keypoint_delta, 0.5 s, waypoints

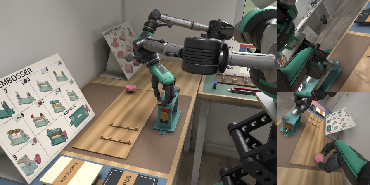R 29 381 1203, 0 100 -1, -58 -1 -81, 28, tips 15 25 124, 23 69 126, 6 68 126, -10 40 66, -21 39 60. L 89 431 861, 0 100 1, -76 0 65, 17, tips 6 -32 123, 23 -66 126, 6 -62 125, -10 -40 62, -22 -40 56. Base. Camera 1295, 0 42 91, 100 -1 0

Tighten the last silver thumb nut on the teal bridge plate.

R499500500498500496503501503t499499500i500500500m500500500r500500499l500500500 L500501498478500458520500541t508507501i500493499m500493501r500500504l500500502 B499500500
